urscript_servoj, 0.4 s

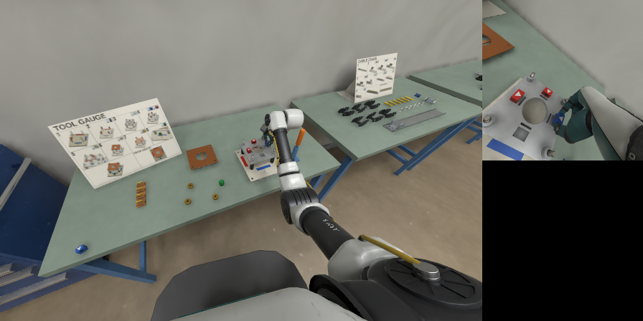R joints 40 8 75 14 -79 -11, 635 -276 960, 0 0 -100, 99 17 0, 9, tips 15 30 124, 15 63 125, 7 45 63, -10 43 56, -22 42 51. Torso joints 402. Base. Head -12 48. Camera 75 -20 1502, 64 -14 -75, -21 -98 0
servoj([0.7021, 0.1459, 1.3161, 0.2522, -1.3715, -0.1963])
rq_move(232)
set_thumb([0.015, 0.030, 0.124])
set_index([0.015, 0.063, 0.125])
set_middle([0.007, 0.045, 0.063])
set_ring([-0.010, 0.043, 0.056])
set_little([-0.022, 0.042, 0.051])
set_torso([0.402])
set_base([0.000, 0.000, 0.0000])
set_head([-0.2098, 0.8382])

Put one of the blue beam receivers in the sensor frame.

servoj([0.6941, 0.1360, 1.2958, 0.2296, -1.3444, -0.1898])
rq_move(255)
set_thumb([0.017, 0.047, 0.119])
set_index([0.018, 0.046, 0.120])
set_middle([0.007, 0.045, 0.062])
set_ring([-0.010, 0.044, 0.055])
set_base([0.000, 0.000, -0.0002])
